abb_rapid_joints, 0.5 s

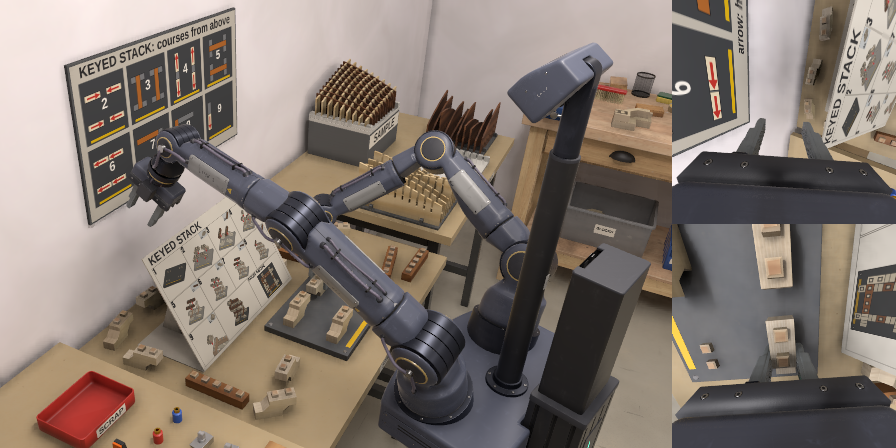R joints -7 61 17 77 -42 57 -62, 547 -40 46, 0 -1 -100, 96 28 0, 29. L joints 4 51 6 26 -31 72 -79, 736 355 340, 48 14 -86, -83 -24 -50, 52. Torso joints 505. Base. Camera -399 1062 1105, 54 -66 -52, -75 -66 6
T_ROB_R: MoveAbsJ [-7.4,61.5,16.6,76.7,-41.9,57.2,-62.3], vmax, fine, tool0;
T_ROB_R: g_MoveTo 29.1;
T_ROB_L: MoveAbsJ [4.2,50.6,6.3,26.4,-30.7,72.0,-79.3], vmax, fine, tool0;
T_ROB_L: g_MoveTo 52.1;
Set_torso [504.7];
Set_base [0.0,0.0,0.0];

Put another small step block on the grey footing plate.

T_ROB_R: MoveAbsJ [-7.6,60.6,16.9,76.7,-41.5,58.2,-62.5], vmax, fine, tool0;
T_ROB_R: g_MoveTo 52.0;
T_ROB_L: MoveAbsJ [4.8,42.8,4.3,39.0,-29.1,75.9,-68.2], vmax, fine, tool0;
